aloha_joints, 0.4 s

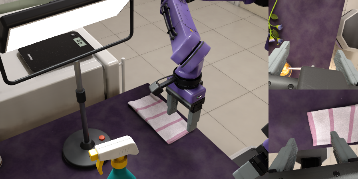R joints 92 35 86 97 58 104 26, 508 -104 834, 0 0 -100, 6 -100 0, 68. L joints 134 35 43 88 -14 -78 -39, 551 165 956, 0 -34 -94, -100 -2 0, 94. Torso joints 642. Camera 958 355 1448, -42 -65 -63, -84 54 0
[2.341, 0.618, 0.745, 1.541, -0.237, -1.361, -0.689, 1.00, 1.598, 0.602, 1.497, 1.688, 1.014, 1.823, 0.452, 0.73, 0.642]

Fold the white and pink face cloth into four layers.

[2.342, 0.619, 0.745, 1.542, -0.237, -1.361, -0.688, 1.00, 1.523, 0.575, 1.436, 1.672, 0.948, 1.750, 0.508, 0.32, 0.642]
